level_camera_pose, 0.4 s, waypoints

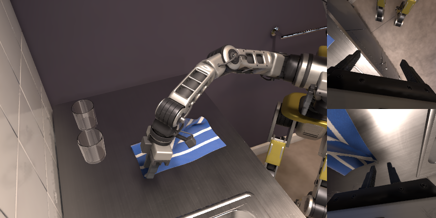R -60 669 497, -31 94 -14, 24 -7 -97, 32. L 445 536 570, 0 100 0, 91 0 -41, 110. Camera 1637, -2 66 75, 100 3 0
R485667374469594486524493403032 L611634393500600500591500459110

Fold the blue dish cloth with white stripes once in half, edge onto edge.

R488662391475596490479485403032
